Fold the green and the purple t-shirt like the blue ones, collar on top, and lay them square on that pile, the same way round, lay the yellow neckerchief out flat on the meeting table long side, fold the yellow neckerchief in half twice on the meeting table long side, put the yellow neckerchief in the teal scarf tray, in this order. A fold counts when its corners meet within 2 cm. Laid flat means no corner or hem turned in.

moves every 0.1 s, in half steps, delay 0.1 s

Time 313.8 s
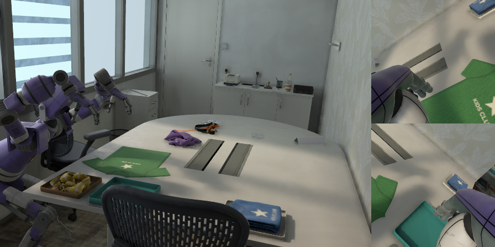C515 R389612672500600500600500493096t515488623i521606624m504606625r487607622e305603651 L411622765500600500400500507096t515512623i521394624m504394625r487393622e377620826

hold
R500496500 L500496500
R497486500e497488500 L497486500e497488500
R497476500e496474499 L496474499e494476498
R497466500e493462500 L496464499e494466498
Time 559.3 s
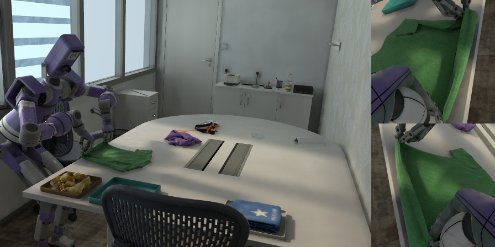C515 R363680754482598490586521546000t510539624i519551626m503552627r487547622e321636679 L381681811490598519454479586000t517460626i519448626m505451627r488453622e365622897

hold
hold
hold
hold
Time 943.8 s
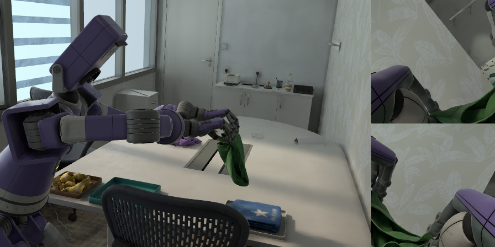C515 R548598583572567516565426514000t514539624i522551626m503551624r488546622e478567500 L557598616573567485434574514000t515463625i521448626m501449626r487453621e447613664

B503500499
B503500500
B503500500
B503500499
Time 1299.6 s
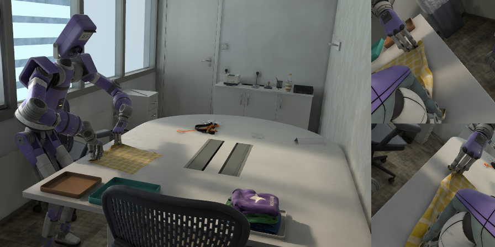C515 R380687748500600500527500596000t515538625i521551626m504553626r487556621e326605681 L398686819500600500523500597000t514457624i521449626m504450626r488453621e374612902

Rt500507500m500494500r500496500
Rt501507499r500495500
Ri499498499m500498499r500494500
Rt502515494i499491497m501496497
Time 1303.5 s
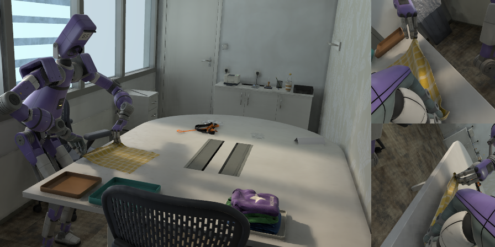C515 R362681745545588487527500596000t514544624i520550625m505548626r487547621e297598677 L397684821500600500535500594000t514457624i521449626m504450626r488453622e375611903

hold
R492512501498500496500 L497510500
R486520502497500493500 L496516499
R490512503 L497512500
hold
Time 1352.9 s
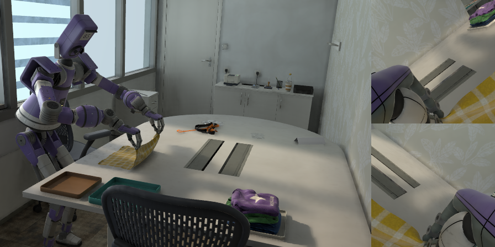C515 R444658724531595496594469488000t515540625i522550626m505548626r488547622e343609687 L465658801528595488413531538000t515460626i523449626m503451626r488453622e392617882

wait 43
R493508503499500494500 L493508503496500495500
R487516505498500489500 L485516507495500489500
R485518507498500486500 L481518509495500487500
R487516508499500487500 L484514508494500488500
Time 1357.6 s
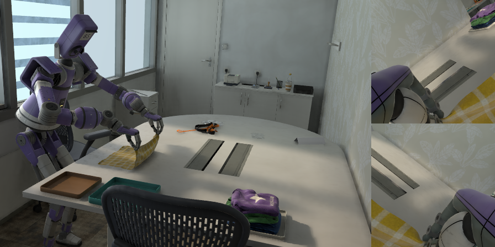C515 R443659724533594495593467488000t515540625i522550626m505548626r488547622e341611687 L465660802531594487414533538000t515460626i523449626m503451626r488453622e390618883

R492512504500500493500 L491510506497500493500
R497504500500500497500 L497504500
hold
hold
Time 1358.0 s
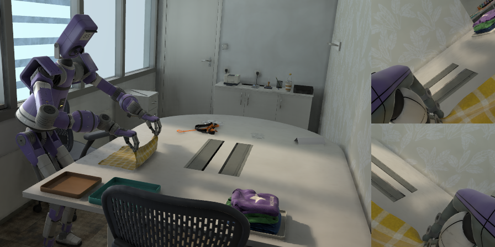C515 R441662726540591495591460488000t515540625i522550626m505548626r488547622e338615688 L462662803537591484416540537000t515460626i523450626m503451626r488453622e386621885

hold
B499500500
B492500500
B479500501
B463500502
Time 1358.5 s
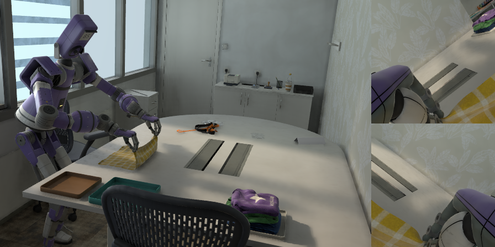C515 R439663726540592495591460488000t515540625i522550626m505548626r488547622e337615688 L461663803537592484416540537000t515460626i523450626m503451626r488453622e385621886

B453501502
B451501502
B458500502
B470500501
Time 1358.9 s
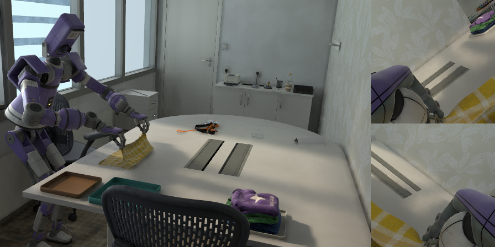C515 R420661733540591495591459489000t515540625i522550626m505548626r488547622e320615693 L440662810537591484416541536000t515460626i523450626m503451626r488453622e367621891

B486500500
hold
Rm500494497
hold
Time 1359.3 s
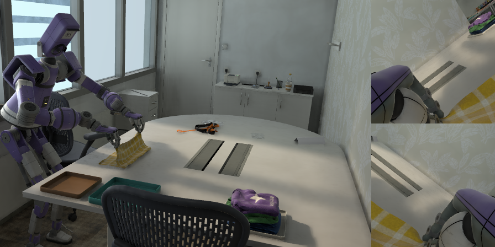C515 R415662734540591495591460489000t515540625i522550626m505548626r488547622e312615696 L435662812537591484416540536000t515460626i523450626m503451626r488453622e359621894

hold
hold
hold
hold
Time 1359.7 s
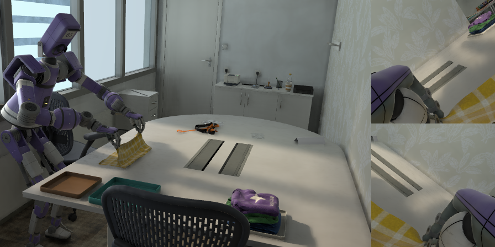C515 R415662734540591495591460489000t515540625i522550626m504548626r488547622e313615696 L436662812537592484416540536000t515460626i523450626m503451626r488453622e359621893

hold
hold
hold
hold
R494508501499500494500 L496508499498500496500
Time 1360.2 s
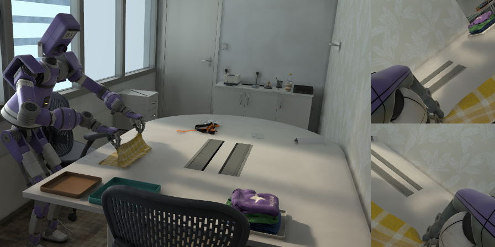C515 R415662734540591495591460489000t515540625i522550626m504548626r488547622e313615696 L436662812537592484416540536000t515460626i523450626m503451626r488453622e359621894

R489518502500500490500 L491518499497500490500
R482528502498500486500 L486528500495500487500
R478534499498502482500 L481532499492502484500
R474536502499502480500 L476536500491502481500
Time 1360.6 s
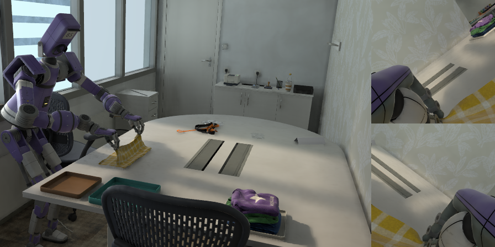C515 R414664735545589495589455489000t515540625i522550626m504548626r488547622e309618696 L435665811541589483418545535000t515460626i523450626m503451626r488453622e356625894

R475534504497500480500 L476536500493500483500
R474536506497500483500 L476536503493500485500
R475536504498500486500i498489496e472526515 L478532504495500487500
R474536506498500486500e475526514 L474536506495500487500
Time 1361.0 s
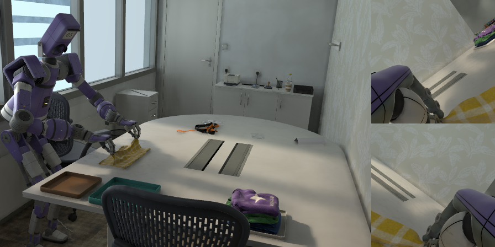C515 R408673735558581492581442489000t515539625i522550626m504548626r488547622e301626700 L429673812553582477425558533000t515460626i523450626m503451626r488453622e345633893

R475536507499500487500e476526517 L474536509495500487500
R479530505500500490500 L480530508495500489500e458524490
R485520504499500492500 L485522507497500493500e470516491
R492512504 L492514504498500496500e482510495
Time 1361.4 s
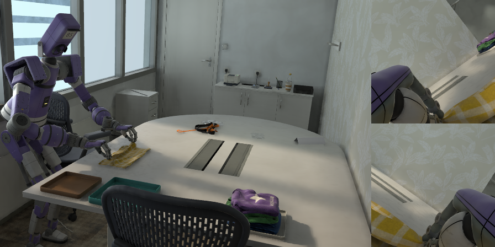C515 R403680736565576492575435490000t515539625i523550626m504548626r488547622e296631703 L425680813560576474431565530000t515460626i523450626m503451626r488453622e335640891

Le494504498
hold
hold
hold
hold
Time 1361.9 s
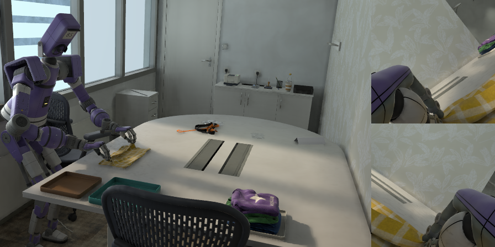C515 R402681737566574491574433490000t515539625i523550626m504548626r488547622e295633704 L424681814561574473432567530000t515460626i523450626m503451626r488453622e332641890

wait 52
R497502500 L494500501
R494504501501500498500 L489502502
R490506500500500497500 L485506504
R489508502 L482510504500500497500
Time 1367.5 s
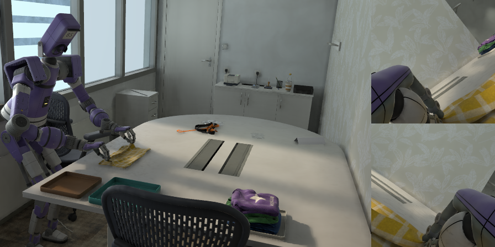C515 R401682737567574491573433490000t515539625i523550626m504548626r488547622e294633704 L422682814561574473432567530000t515460626i523450626m503451626r488453622e331641891

R489508502500500497500 L480510503
R489508502 L479510505500500497500
R489510502500500497500 L479510505
R489508502 L478510504498500499500
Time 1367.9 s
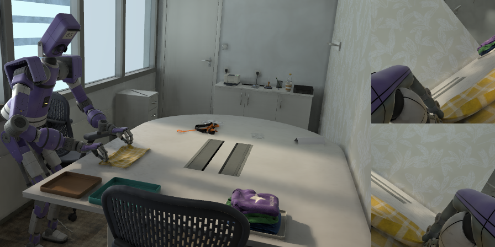C515 R399683737568573491572431491000t515539625i523550626m504548626r488547622e293634704 L418684815563573473433568530000t515460626i523450625m503451626r488453622e327643891

R490506503 L483506503
R494506501501500498500 L487506501500500497500
R497504500
hold
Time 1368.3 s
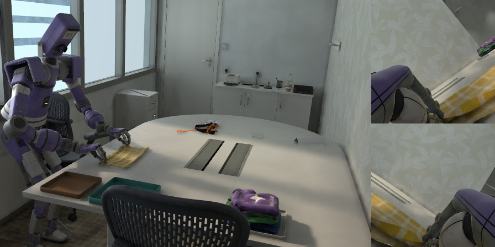C515 R397685738569572491571431490000t515539625i523550626m504548626r488547622e291634705 L414685815564572472434569529000t515460626i523450625m503451626r488453622e323643891

hold
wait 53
R497500500 L492500501
R493500503 L484500501
R490502503 L483502500
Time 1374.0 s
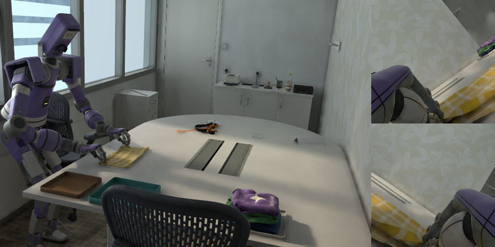C515 R397685738569572491571431490000t515539625i523550626m504548626r488547622e291634705 L414685815564572472434569529000t515460626i523450625m503451626r488453622e323643892

R492502501 L484502501
hold
L497500500
R500500500
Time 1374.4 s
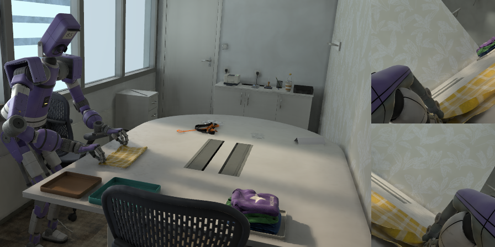C515 R395685738569572491571430490000t515539625i523550626m504548626r488547622e290634705 L411686816564572472434569529000t515460626i523450625m503451626r488453622e321643892

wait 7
Rt501514495i498492497m500497498r499502500 Lt502484495i498509497m501502498r500498500
R499498502t501504498i499502500m500505499r499508500 L500498500t501496497i498499499m501495499r499491501
Rt500493499i499511500m500512499r500515500 Lt500507499i499489500m501486500r500485500
Rt500490500i499514500m500515500r500512500 Lt501511499i499486500m500486500r500489500
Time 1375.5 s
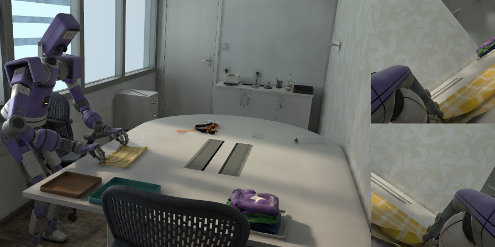C515 R395685738569572491571430490000t514539625i522551626m504551625r487552622e290634705 L411685816564572472434570529000t514461625i521449626m504448625r487447622e321643892

Rt500489500i499514499m500512500r501510500 Lt501511500i500486499m500490500r501491500
Rt500495500i499507499m500506500r500505500 Lt500506500i500493500r500495500
Rr500503500 Li500499500m500499500
Ri500499500
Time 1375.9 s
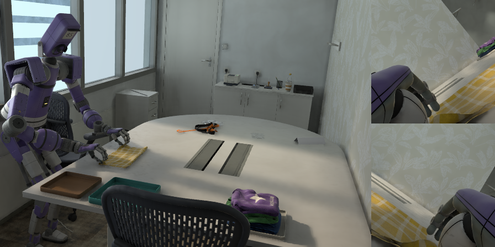C515 R395685738569572491571430490021t515529624i521565625m504565625r487564622e290634705 L411685816564572472434569529021t515471624i521434626m504435625r488436622e320643893

hold
L499498502
R500498500 L499496502
R497496500 L499496502
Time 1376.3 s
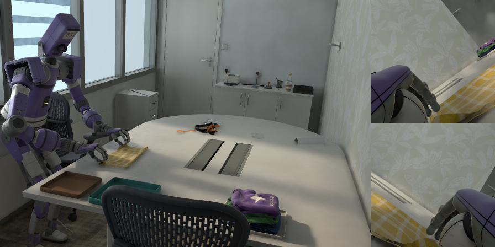C515 R395685738569572491571430490021t515529624i521564625m504565625r487565622e290634705 L410685816564572472434569529021t515471624i521436626m504435625r487435622e320643893

R494496501 L496496502
R492496501499500502500 L493496503500500503500
R487496505499500504500 L487496505502500504500
R478496507501500506500 L477494508502500504500
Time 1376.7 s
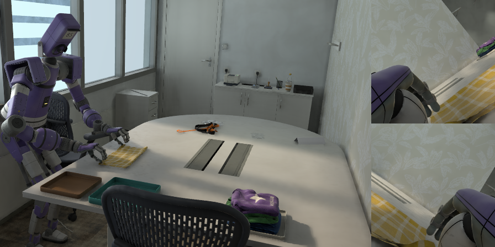C515 R394684739568572491572431491021t515529624i521564625m504565625r487565622e289634704 L409684816563573472433569529021t515471624i521436626m504435625r487435622e320642894

R471494506501500506500 L471494509503500507500
R469488502500498510500 L471490509503502510500
R470484501501496513500 L473486510505504511500
R470480504501494516500e492466470 L476480513507504515500
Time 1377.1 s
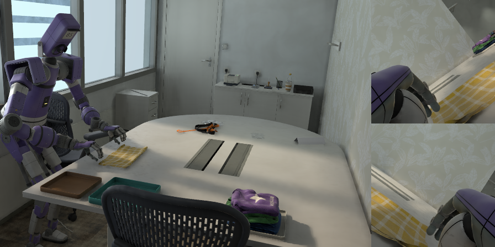C515 R388683740565576492575435491021t515529624i521564625m504565625r487565622e286631702 L404683818559576473431565531021t515471624i521436626m504435625r487435622e319639898

R479476502502494518500e501462467 L486474510507506517500
R488470499503492524500 L497470505511508520500
R495466497502490528500 L504468505513510524500
R497462493500490527500 L507464507513510526500
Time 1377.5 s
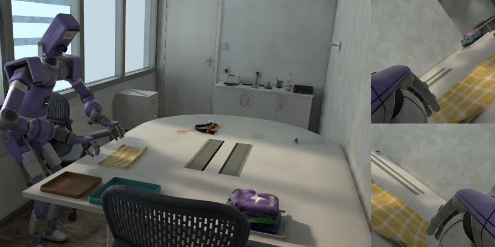C515 R383678740553584496584446494021t515529624i521564625m504565625r487565622e285623695 L400678820548584476425554538021t515471624i521436626m504435625r487435622e326631907

R500460490500492527500 L510460510513510526500
R499458487502492528500 L510456510513508524500
R500466490502492521500 L507466507509506519500
L502486501
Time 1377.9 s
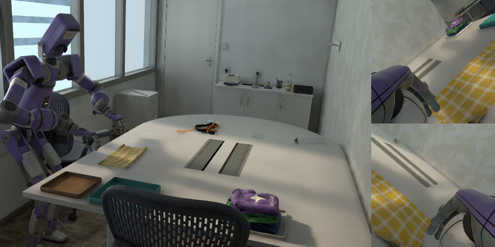C515 R382669738535594499594465499021t515529624i521564625m504565625r487565622e289612688 L401669823530594483420535548021t515471624i521436626m504435625r487435622e339618912

R498496499
hold
Rt500499500i500501500m500501500r500501500 L500500500500500500500r500499500
R504500501499502504500t500493500i500507500m500506500r500507500 L504500498502498504500t500505500i500494500m500494500r500494500
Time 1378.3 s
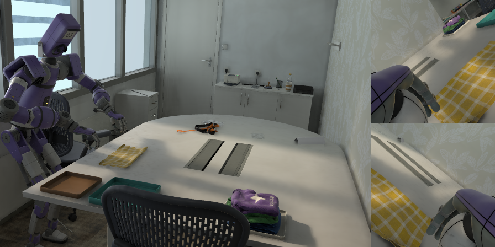C515 R381667738531595500595469501021t515529624i521564625m504565625r487565622e290610687 L401667823526595484419531550021t515471624i521436626m504435625r487435622e341615912

R512502501502504511500t500488500i500512500m500512500r500512500 L506500495505496511500t500511500i500488500m500489500r500488500
R518502503502508518500t500486500i500514500m500514500r500513500 L510502493508494516500t500514500i500485500m500486500r500487500
R522504503503510524500m500509500r500509500 L514504490509492521500m500490500r500490500e537506472
R524508505502510528500 L514506488512490525500t500506500e541508466
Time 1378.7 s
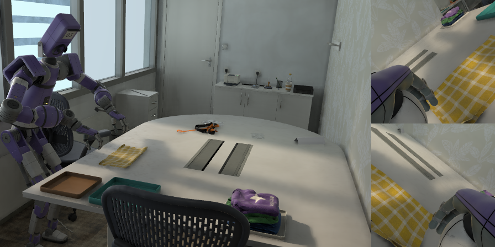C515 R384668738521598500598479496047t515516624i521578625m504579625r487578622e294610688 L403668822518598489415521548046t515483625i521422626m504422625r487422622e345616910

R521512505502510528500 L514508488513488526500e539512462
R519512504502510528500 L513512489513488526500e539514459
R518514503502512528500 L511514491512490525500
R518516503502512528500 L511516491512490525500
